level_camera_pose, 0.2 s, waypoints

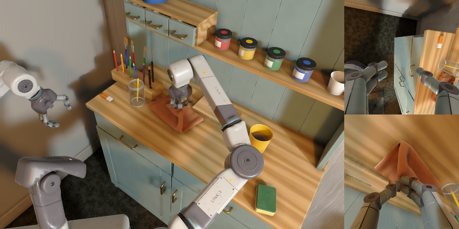R 50 800 827, 7 96 28, -100 8 -1, 0, tips 0 -9 147, 12 6 147, -12 5 148. L -418 766 727, 21 94 27, 57 -34 74, 61, tips 0 39 145, 12 -38 147, -12 -39 147. Camera 1727, 1 72 69, 100 -2 0
R513700457507596528400508499000t500500500i500500500m500500500 L396692432521594527557466574061t500500500i500500500m500500500

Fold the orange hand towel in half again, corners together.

R519702457500595530401497511000t500512495i500492496m500489495 L396692432521594527557466574060i500499500
